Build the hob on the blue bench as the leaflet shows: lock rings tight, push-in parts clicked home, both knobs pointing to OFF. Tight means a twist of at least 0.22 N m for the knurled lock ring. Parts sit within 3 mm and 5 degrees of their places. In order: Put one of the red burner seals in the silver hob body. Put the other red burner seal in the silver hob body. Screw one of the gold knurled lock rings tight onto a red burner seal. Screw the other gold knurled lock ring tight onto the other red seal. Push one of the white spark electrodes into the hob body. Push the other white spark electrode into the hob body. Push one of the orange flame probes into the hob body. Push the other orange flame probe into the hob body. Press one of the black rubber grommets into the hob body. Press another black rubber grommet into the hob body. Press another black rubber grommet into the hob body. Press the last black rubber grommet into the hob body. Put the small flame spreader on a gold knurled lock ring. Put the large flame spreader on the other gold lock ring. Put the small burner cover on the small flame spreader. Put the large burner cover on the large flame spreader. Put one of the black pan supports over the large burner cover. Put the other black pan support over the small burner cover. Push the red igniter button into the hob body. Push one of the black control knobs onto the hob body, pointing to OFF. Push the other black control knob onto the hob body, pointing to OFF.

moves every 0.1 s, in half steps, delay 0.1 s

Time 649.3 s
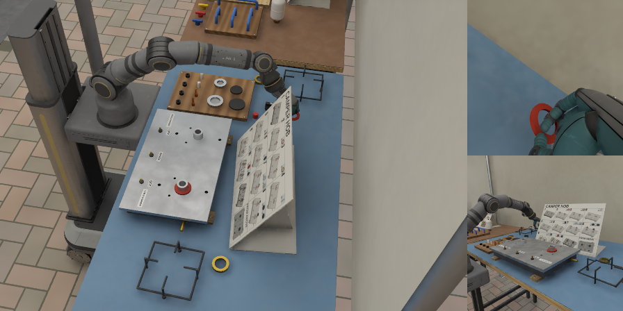C549 R548793552501600501587500450000t515529590i516546592m505536555e446735555

R411462523502490504500
R406466516502490504500t501503499i500496497m500501499
R403468511502490504500
R401466507502490504500
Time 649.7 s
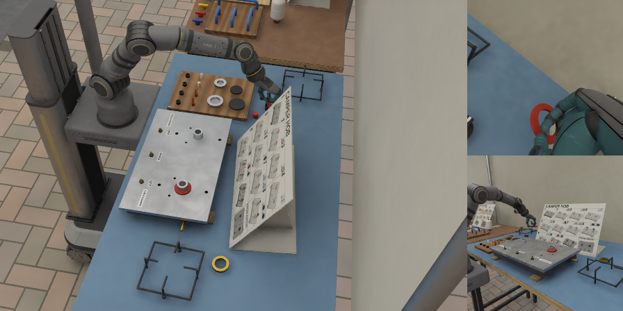C549 R531787556499600501590501456000t515529590i516546592m505537554e431722558

R402468503502490504500
R403472495502490504500
R408478486502492504500
R411482473502494504500
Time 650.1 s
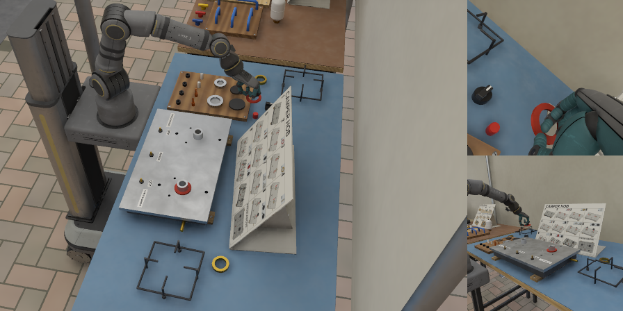C549 R513782556498600502592503462000t515529590i516546592m505537554e413715567

R416488460502496504500
R418494448502496504500
R420500440
R420504434503498503500e463504539
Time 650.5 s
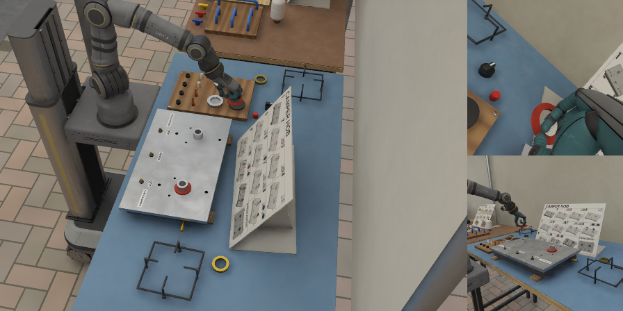C549 R498781548496600502593504464000t515529590i516545591m505537554e402714578

R419506431503498503500e470504530
R419506428503498503500
R419506431502498504500
R420508434502498504500
